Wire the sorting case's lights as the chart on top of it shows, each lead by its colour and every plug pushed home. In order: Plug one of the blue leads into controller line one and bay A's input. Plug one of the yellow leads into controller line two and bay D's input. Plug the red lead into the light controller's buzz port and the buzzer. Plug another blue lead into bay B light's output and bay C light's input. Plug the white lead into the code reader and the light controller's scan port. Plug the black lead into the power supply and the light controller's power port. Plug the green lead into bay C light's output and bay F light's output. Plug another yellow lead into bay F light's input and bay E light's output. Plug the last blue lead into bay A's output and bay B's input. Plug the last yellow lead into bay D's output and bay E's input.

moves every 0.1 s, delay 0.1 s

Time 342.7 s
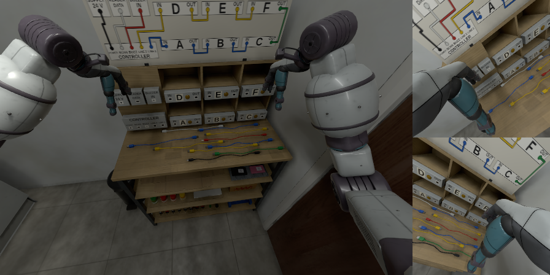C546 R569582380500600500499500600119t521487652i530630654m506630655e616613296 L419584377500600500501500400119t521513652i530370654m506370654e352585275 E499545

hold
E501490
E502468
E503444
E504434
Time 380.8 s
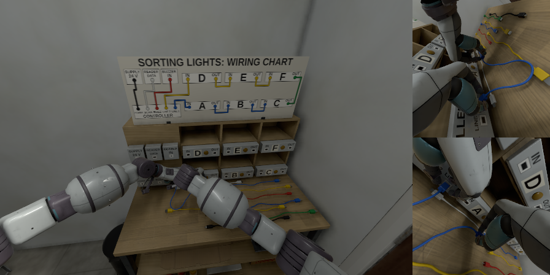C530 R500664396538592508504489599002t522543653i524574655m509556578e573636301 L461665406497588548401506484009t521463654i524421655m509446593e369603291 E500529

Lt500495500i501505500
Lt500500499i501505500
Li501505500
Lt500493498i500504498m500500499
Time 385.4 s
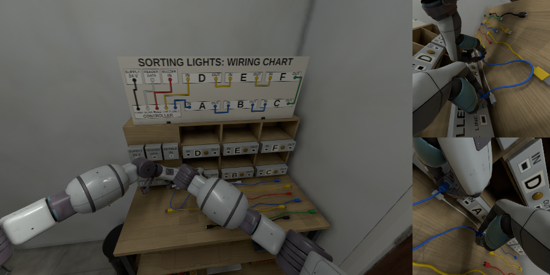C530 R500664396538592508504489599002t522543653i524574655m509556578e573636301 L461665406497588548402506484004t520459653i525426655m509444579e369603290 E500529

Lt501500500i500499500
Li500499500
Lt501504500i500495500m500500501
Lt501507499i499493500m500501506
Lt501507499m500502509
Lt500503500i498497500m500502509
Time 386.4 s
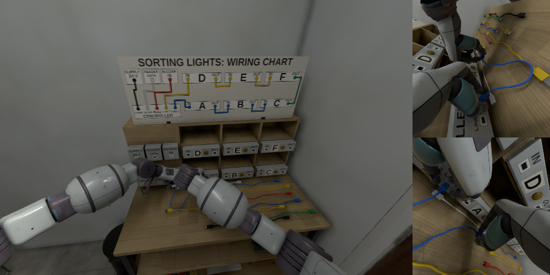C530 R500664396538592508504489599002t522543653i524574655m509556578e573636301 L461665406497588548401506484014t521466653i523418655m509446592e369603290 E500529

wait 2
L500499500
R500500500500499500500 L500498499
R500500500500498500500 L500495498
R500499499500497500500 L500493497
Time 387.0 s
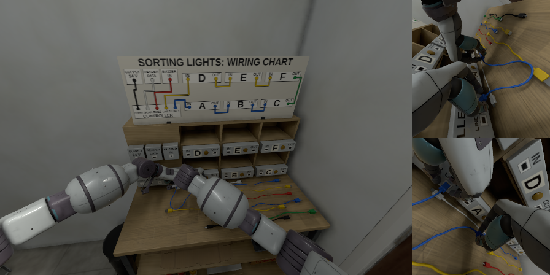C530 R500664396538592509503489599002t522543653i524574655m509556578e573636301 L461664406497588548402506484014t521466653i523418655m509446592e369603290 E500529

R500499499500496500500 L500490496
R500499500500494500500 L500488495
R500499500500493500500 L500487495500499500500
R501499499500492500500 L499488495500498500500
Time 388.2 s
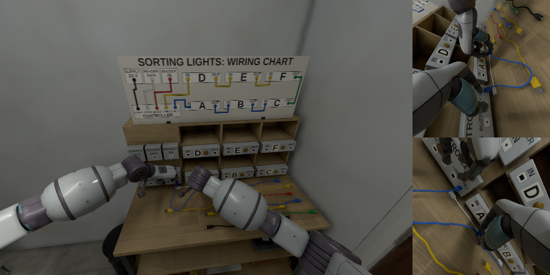C530 R501662395532592523463490592001t522544653i524574655m509556578e590633299 L450655398483588544411506454014t521466653i523418655m509446592e359599281 E500529

R501499500500487501500t503517494i503483494 L486497493500488501500
R502499500500488501500t503519493i503480493 L485498493500488501500
R502498499500488501500t503521492i504478492 L487498494500487500500
R502498500500488500500t503522492i504477492 L491499494500487500500
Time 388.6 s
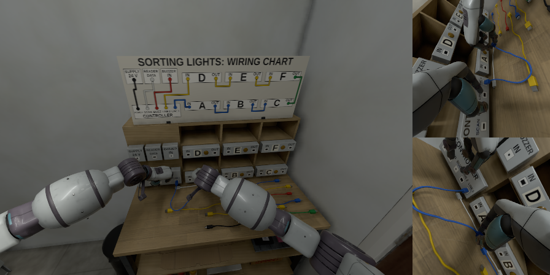C530 R501661396527592528447489584001t522544652i524574655m509556579e597630297 L444654395475588540421506439014t521466653i523418655m509446592e357601276 E500529

R502499500500488500500 L495500496500487500500
R502499501500488501500 L498502498500488499500
R499499500500488500500 L499502499501488499500
R497500500500488499500 L498502499501487499500
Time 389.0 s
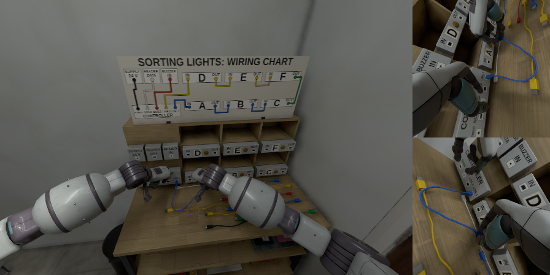C530 R501661396522592533433489573000t521545652i526574656m509556579e602627297 L442654393470589535434507426014t521466653i523418655m509446592e359605276 E500529

R494501500500487499500t504519493i501480492 L498502499500487499500
R493501500500488499500t504516495i501483494m500500499 L498502499500488499500
R494500500500488499500t505518494i502480493e507488505 L499503498500488500500
R495501500500488499500t504517495i503482494 L498503499500487500500
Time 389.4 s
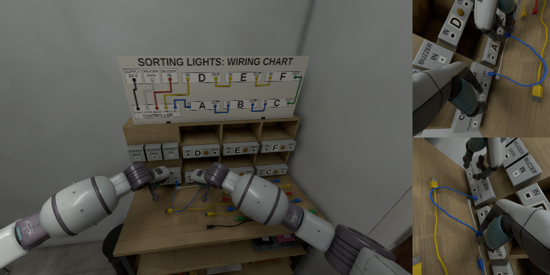C530 R498661396518591537420491560001t522544652i525574655m509556578e605624299 L441655392466589529449508415014t521466653i523418655m509446592e362610276 E500529

R495500500501488499500t503514496i501485495 L499502499500487499500
R493502499501488499500t503516495i502483494 L499503499500487499500e508508505
R493500500501488499500t503515495i502484495 L499502499500488499500
R494500501500488498500t503517494i503483494 L498501499500488499500
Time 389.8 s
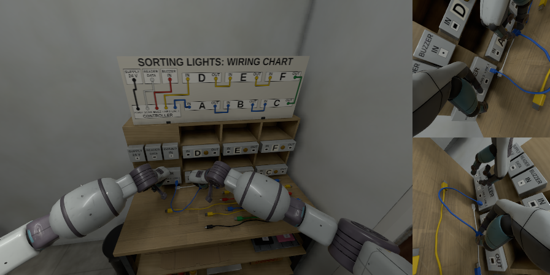C530 R496661396513590541412492547001t522544653i524574655m509556578e607621300 L440656392463590523464509407014t521466653i523418655m509446592e365613277 E500529

R495500501500487498500t503514495i502485495 L497502498500487499500
R494500501501487499500t503517494i503483494 L498503498500487500500
R494501500501488499500t503519493i503481493 L499502499500488500500
R495501500500488499500t504521492i504479492 L498502499501488499500
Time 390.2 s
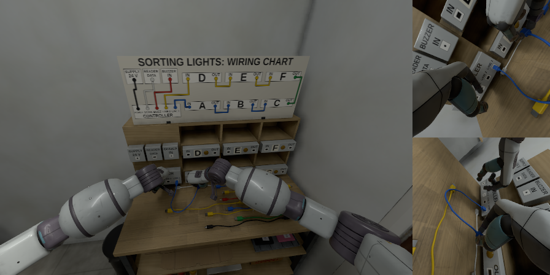C530 R493661396508589544405494530001t522544653i524574655m509556578e608616303 L439657391461591516482509402014t521466653i523418655m509446592e369616279 E500529

R494500500500488499500t503515495i502485495 L498501499501487499500
R494501500500488498500t503512496i502488496 L498502498500487499500
R493501500501488498500t502510497i501489497 L498502499500488499500
R494501500501488499500t502511497 L498502499500488500500
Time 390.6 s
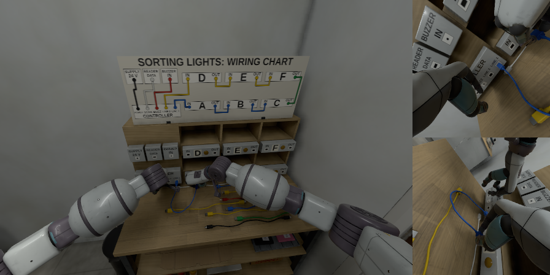C530 R490662396502589547401497510001t523544653i524574655m509556578e607611307 L438658390461592509502510401014t521466653i523418655m509446592e375621281 E500529

R494501500500488499500t502510497i502490497 L498502499500487500500e512504508
R494501500500488498500t502511497i502488496 L499502499500487499500
R494500501501489498500t502510497i502489497 L499502499500488499500
R494502502500491499500t502512496i502487496m500500501 L499504498499490499500
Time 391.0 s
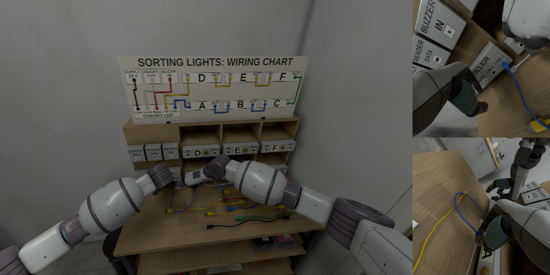C530 R487662397496588548400499493001t523543653i524574655m509556578e605608310 L437659389462592501521510403014t521466653i523418655m509446592e379623284 E500529

R491502507500495500500t501511497i501489497e490496508 L505505500500494500500
R490503511500498500500t501510497i501490497 L511507502
R490504512 L514510502
R492503510 L512508502
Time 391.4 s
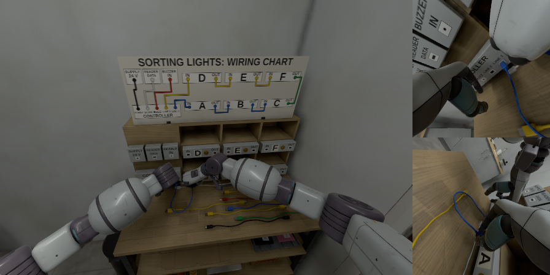C530 R484663400494588547401499488001t522543653i524575655m509556579e602607312 L440661389462592499526510404014t521466653i523418655m509446592e383625286 E500529

R494502508 L509506501
R495502505 L507504500
R496501503 L505503500
R498501502 L503502500
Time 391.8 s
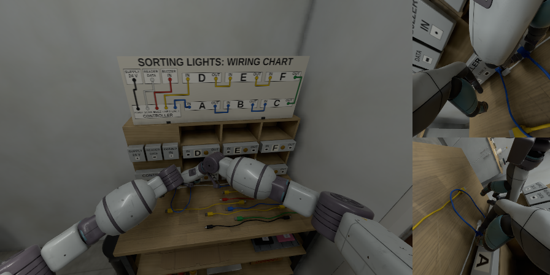C530 R481664403494588547401499488001t522543653i524575655m509556579e597607314 L444664390462592499526510404014t521466653i523418655m509446592e387627287 E500529

hold
R500501501
hold
hold
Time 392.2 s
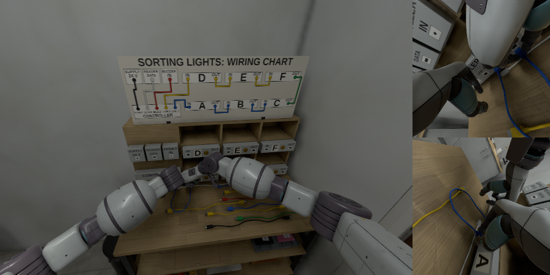C530 R481664404494588547401499488001t522543653i524575655m509556579e597607314 L444664390462592499526510404014t521466653i523418655m509446592e387628287 E500529

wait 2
R500500501500500501500
R500500503500501502500
R501500503499501502500
R500499503499501502500
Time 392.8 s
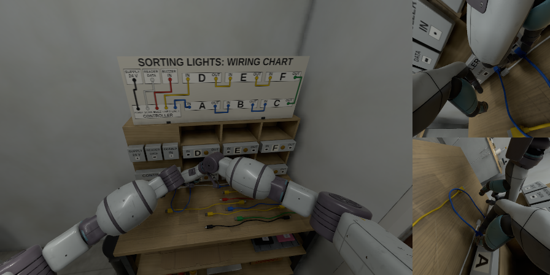C530 R481665404493588547401498489001t522543653i524575655m509556579e597608314 L444664390462592499526510404014t521466653i523418655m509446592e387628287 E500529

R499499503
R499500503
R500500503
R500499503
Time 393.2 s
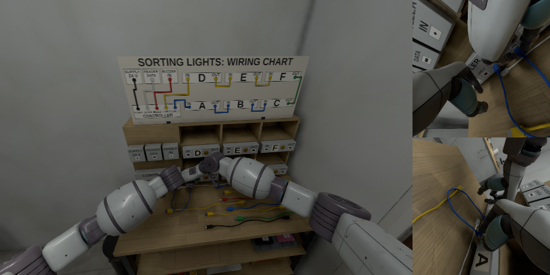C530 R480665405492588546401496489001t522543653i524575655m509556579e596608314 L444664390462592499526510404014t521466653i523418655m509446592e387628287 E500529

R500500503
R500500503
Rt501511497i502488496
Rt501513496i502486495
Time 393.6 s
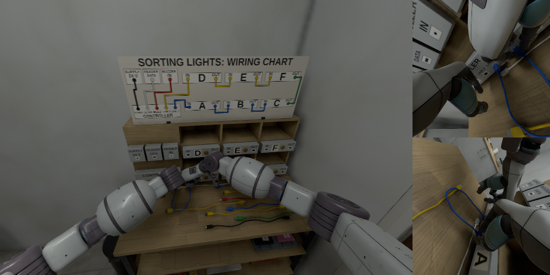C530 R481664406492588546401496489001t523543653i524574655m509556579e595608314 L444664390462592499526510404014t521466653i523418655m509446592e387628287 E500529

Rt501515495i503483494
Rt501518494i503482494
Rt502521492i504479492
Rt502522492i504477492
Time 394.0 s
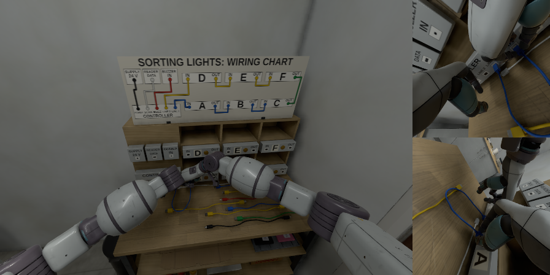C530 R481664406492588546401496489001t522543653i524574655m509556579e595608314 L444664390462592499526510404014t521466653i523418655m509446592e387628287 E500529

R499501502
R499501503
R500500504
R500500505
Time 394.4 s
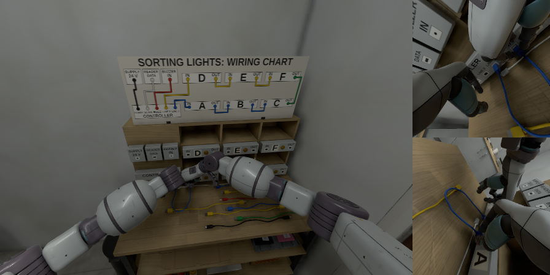C530 R480664407492588546401496489001t523544652i525574655m509556579e595608315 L444664390462592500526510404014t521466653i523418655m509446592e387628287 E500529

R499501505
R499501505
R500501505
R500501506
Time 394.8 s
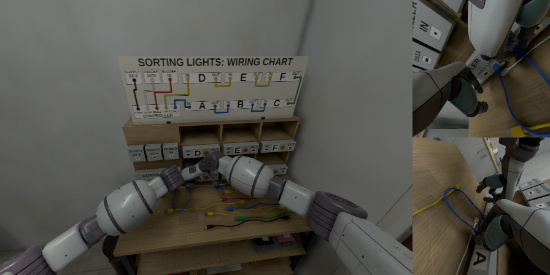C530 R480664408492588546401496489001t524544653i525574655m509556579e594608315 L444664390462592500526510404014t521466653i523418655m509446592e387628287 E500529

R500501506
R500501506501500500500
hold
R500502505
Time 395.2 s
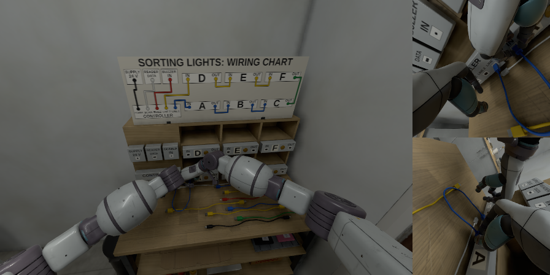C530 R480664409491588547401496489001t525544653i525573655m509556579e594608315 L444664390462592500526510404014t521466653i523418655m509446592e387628288 E500529

hold
hold
hold
R500502503
R501502502
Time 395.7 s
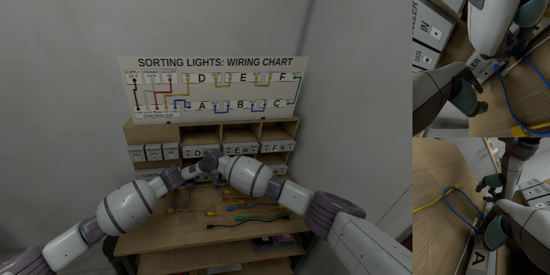C530 R480664409491588547401496489001t524543653i525573655m509556579e594608315 L444664390462592500526510404014t521466653i523418655m509446592e387628288 E500529

R501502501
R501502500
R500501499
R501501498
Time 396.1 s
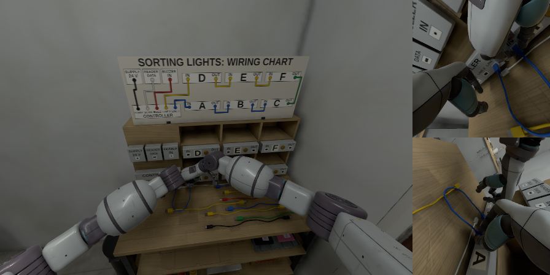C530 R480664408491588547401496489001t523544653i525574655m509556579e594608315 L444664390462592499526510404014t521466653i523418655m509446592e387628287 E500529

R501501497t500519493i502480492
R501500497t499512496i501487495m500500499
Rt501510497i502488496
Rt501512496i502486495
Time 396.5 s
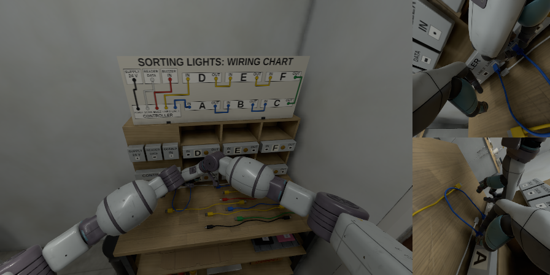C530 R481665407491588547401496489001t521544652i524574655m509556578e595608314 L444664390462592499526510404014t521466653i523418655m509446592e387628287 E500529

Rt502515495i503483494
Rt502517494i503481493
Rt503520493i504479492
Rt504525491i505474490m500500501
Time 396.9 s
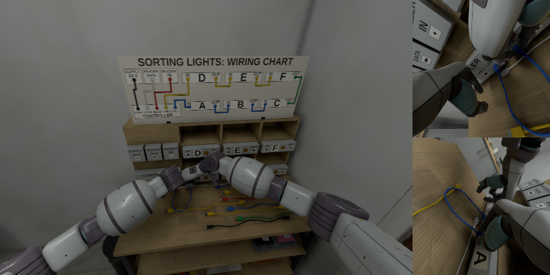C530 R481665407492588547401496489001t521544652i524574655m509556578e595608314 L444664390462592499526510404014t521466653i523418655m509446592e387628287 E500529

Rt504529489i505471488
Rt504529488i504470487
R499500498
R498501499
R498500501
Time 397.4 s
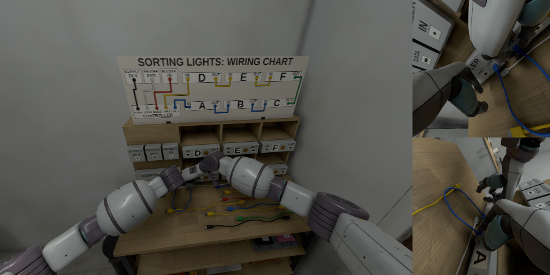C530 R481665407491588547401496490000t522544652i525574655m509556579e595609314 L444664390462592499526510404014t521466653i523418655m509446592e387628287 E500529

R499500502t504526490i504473489
R499500503t504529488i505470487
R499500504 L500500501
hold
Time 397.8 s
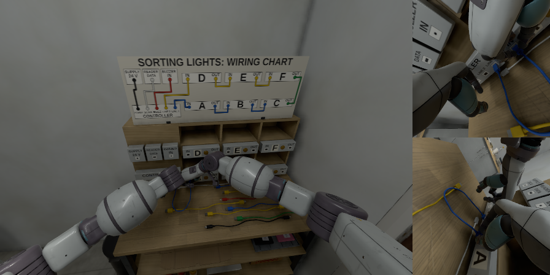C530 R480665408491588547401496489000t522544653i524573655m509556579e594609315 L444664390462592500526510404014t521466653i523418655m509446592e387628287 E500529

R500501505
hold
hold
R500501505
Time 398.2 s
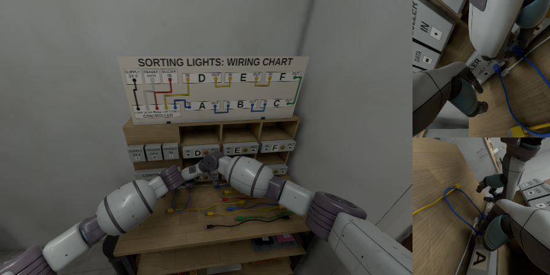C530 R480664408491588547401496489000t523544653i524573655m509556579e594608315 L444664390462592500526510404014t521466653i523418655m509446592e387628288 E500529

R499501506
R499502507
R500502507
hold
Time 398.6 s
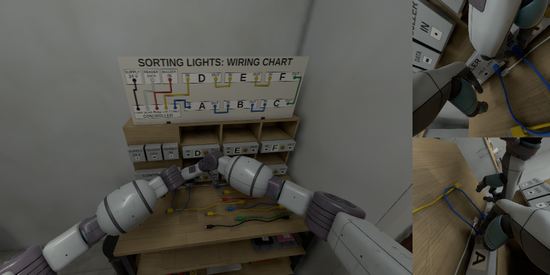C530 R480665409492588547401496489000t524544653i524573655m509556579e593608315 L444664390462592500526510404014t521466653i523418655m509446592e387628288 E500529

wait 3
R500502505
hold
R500502506
R500502507t501529488 L500501501
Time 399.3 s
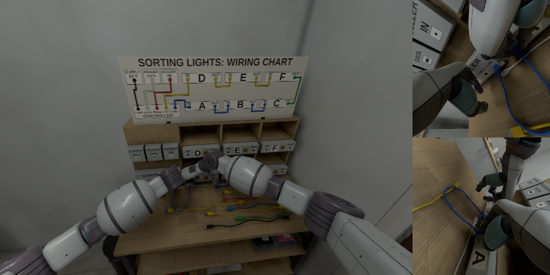C530 R480665409491588547401496489000t524544653i524573655m509556579e593608316 L444664390461592500526510404014t521466653i523418655m509446592e387628288 E500529

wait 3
R500502508
R500502509
hold
hold
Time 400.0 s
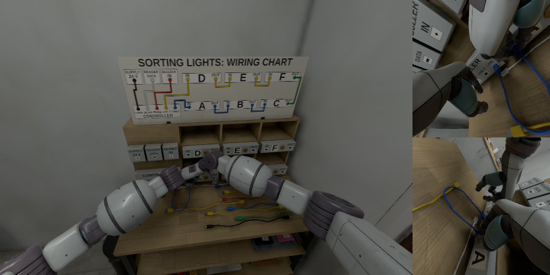C530 R480664410491588546401496489000t524544653i524573655m509556579e592608316 L444664390461592500526510404014t521466653i523418655m509446592e387628288 E500529

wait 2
R501502507
R501502506
R501501504
R501501503
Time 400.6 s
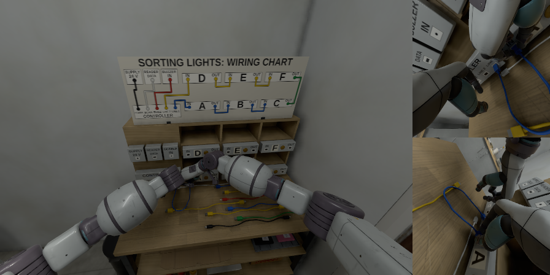C530 R480664409491588547401496489000t523544653i524573655m509556579e593608316 L445664390462592500526510404014t521466653i523418655m509446592e387628288 E500529

R501500502
hold
R500500501
hold
hold
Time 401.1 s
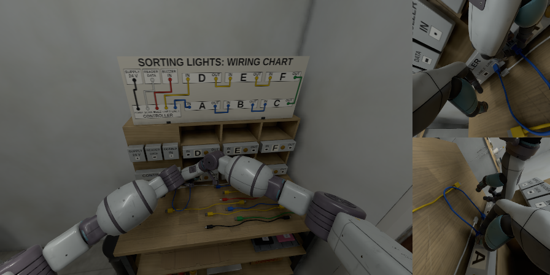C530 R480664409491588547401496489000t522544652i524573655m509556579e594609315 L444664390462592499526510404014t521466653i523418655m509446592e387628287 E500529

R501500500
R501500499
R501500498t503526490i505472488m500500499
R500499498t503519493i504478492
R500499497t503513496i502484495m500500498
